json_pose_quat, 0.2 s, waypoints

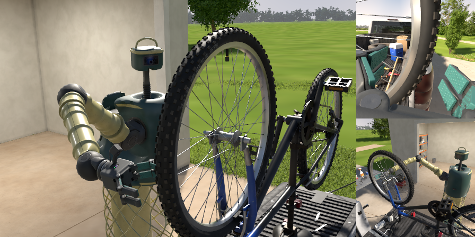R 839 -899 627, 100 0 0, 0 -97 -26, 100. Camera 1441 -1568 1037, -59 77 -25, 80 60 -2
{"arm": {"position": [0.839, -0.899, 0.627], "rotation": [0.094, -0.702, 0.092, -0.699], "gripper": 0.100}}

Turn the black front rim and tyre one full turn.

{"arm": {"position": [0.839, -0.900, 0.626]}}
